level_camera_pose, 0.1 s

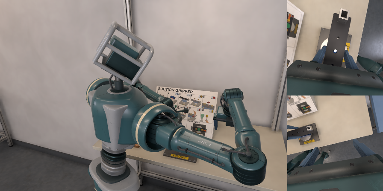R 354 540 835, 17 92 35, 90 0 -43, 110. L 180 716 1065, 40 90 -18, -40 0 -92, 56. Base. Camera 1644, -2 39 92, 100 6 0
R589635459517592535590500457110 L545679516540590482460500408056 B500500500

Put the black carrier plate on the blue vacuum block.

L545680516540590482460500408046
